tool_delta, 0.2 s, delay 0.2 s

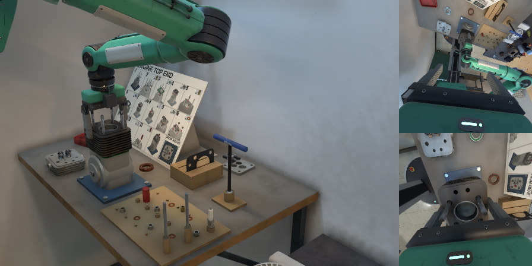R -269 444 1134, 0 100 1, 78 0 63, 98. L -168 52 1317, -28 83 -48, 79 -9 -61, 110. Base. Camera 610, 0 38 93, 100 1 0

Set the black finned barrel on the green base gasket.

R500500502500500500490 L500500500 B500500500
